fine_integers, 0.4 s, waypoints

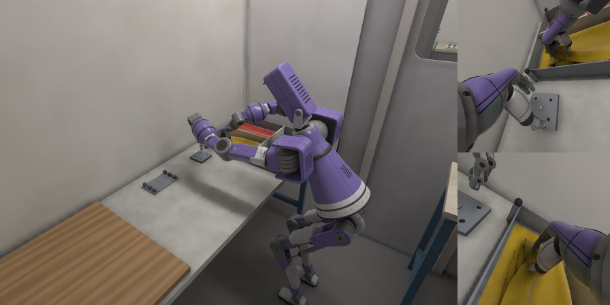R 669 -128 843, 0 0 -100, 98 -17 0, 13, tips 15 27 124, 16 68 125, 7 43 71, -10 40 64. L 700 67 904, -6 8 -99, -58 81 10, 70, tips 15 -4 125, 21 -89 125, 4 -89 125, -13 -90 122. Base. Camera -335 1154 1760, 52 -68 -52, -80 -60 -2
66870,-12780,84283,24067,20175,-62,1324,1518,2715,12418,1571,6778,12543,660,4300,7124,-978,4025,6367,70007,6666,90364,9564,-29544,-1483,6980,1480,-425,12470,2074,-8891,12544,412,-8919,12520,-1276,-9023,12176,0,0,0

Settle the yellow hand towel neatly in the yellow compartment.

67053,-13019,86690,23238,21078,76,2451,1516,1920,12436,1550,7403,12552,657,4358,7382,-981,4005,6543,70002,6662,90343,9566,-29545,-1483,7045,1494,-391,12469,2073,-8874,12543,408,-8881,12518,-1280,-9003,12177,-6,3,4
